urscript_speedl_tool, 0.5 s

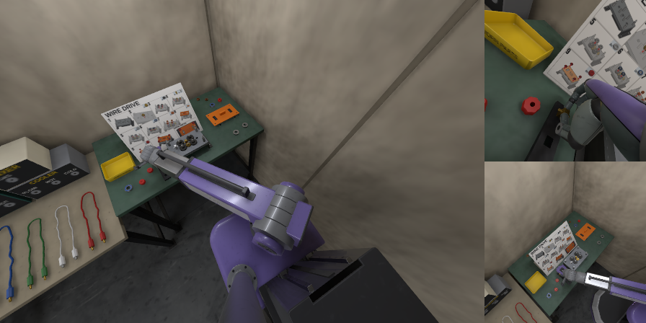R -480 801 466, 0 100 0, -59 1 80, 0, tips 18 36 104, 19 58 104, 7 32 76, -8 29 69, -17 30 59. Base. Camera 826, 0 86 50, 100 0 0

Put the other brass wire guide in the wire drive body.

speedl(in_tool([-0.016, -0.002, -0.072, -0.01, 0.01, 0.00]), a=5)
rq_move(255)
set_thumb([0.000, 0.000, 0.000])
set_index([0.000, 0.000, 0.000])
set_middle([0.000, -0.001, -0.008])
set_ring([0.000, 0.000, -0.007])
set_little([0.000, 0.002, -0.003])
set_base([0.000, 0.000, 0.000])
